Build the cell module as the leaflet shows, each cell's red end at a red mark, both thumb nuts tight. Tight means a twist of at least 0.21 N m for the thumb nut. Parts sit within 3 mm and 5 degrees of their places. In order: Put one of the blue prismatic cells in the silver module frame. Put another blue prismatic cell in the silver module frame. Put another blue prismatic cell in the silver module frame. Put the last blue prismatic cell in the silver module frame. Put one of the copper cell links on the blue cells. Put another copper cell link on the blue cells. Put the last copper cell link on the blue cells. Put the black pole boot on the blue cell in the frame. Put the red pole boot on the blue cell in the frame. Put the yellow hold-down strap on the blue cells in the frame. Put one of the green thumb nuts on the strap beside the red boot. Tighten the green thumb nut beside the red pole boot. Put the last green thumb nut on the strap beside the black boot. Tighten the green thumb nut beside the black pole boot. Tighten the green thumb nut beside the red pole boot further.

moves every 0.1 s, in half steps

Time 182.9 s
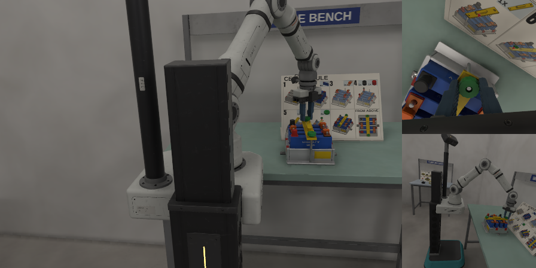C518 R603603599500600500594500533028e553488544

R501500498500622500500
R500500500499620502500
R500500500499618502500
R500500500500618500500
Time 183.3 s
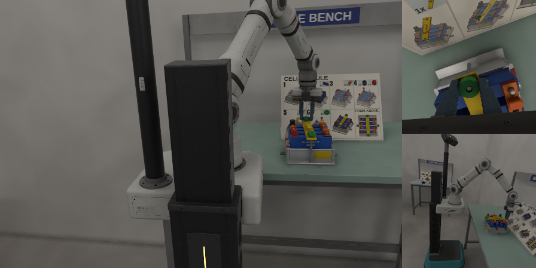C518 R602603600500600500585500447028e553488544

R500500500500620500500
R500500500500620500500
R500500500502620501500
R500500500502620501500
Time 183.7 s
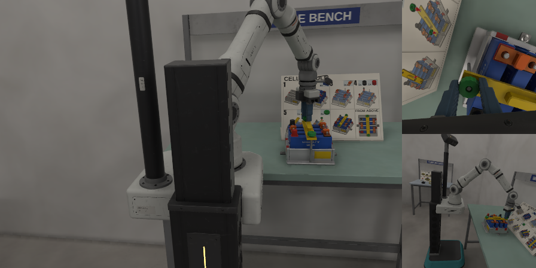C518 R602603600500600500512500401028e553488544

R500500500502620501500
R500500500502620501500
R500500500502618501500
R499500502500618500500
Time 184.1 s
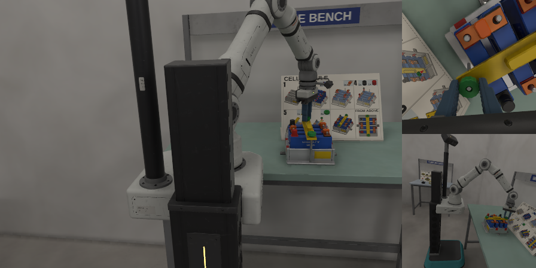C518 R603603600500600500430500428028e553488544

R500500500500620500500
R499500502500620500500
R499500502500620500500
R500500500500620500500
